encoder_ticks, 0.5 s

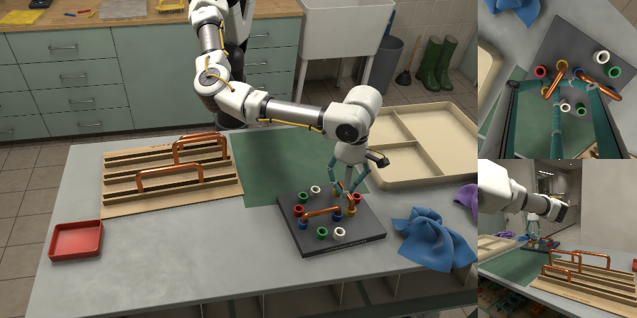R joints 59 57 -42 64 -113 96 -45, 607 -488 64, 6 3 -100, -73 -68 -7, 4, tips 0 -16 199, 5 1 198, -5 1 198. Torso joints 374. Base. Camera 647 -1203 814, -33 65 -69, 89 46 1
2716,2698,1575,2780,764,3140,1534,4,0,-16,199,5,1,198,-5,1,198,374,0,0,2048

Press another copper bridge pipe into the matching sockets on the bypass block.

2716,2699,1575,2780,764,3140,1534,34,0,-23,200,20,12,199,-20,12,199,374,0,0,2048
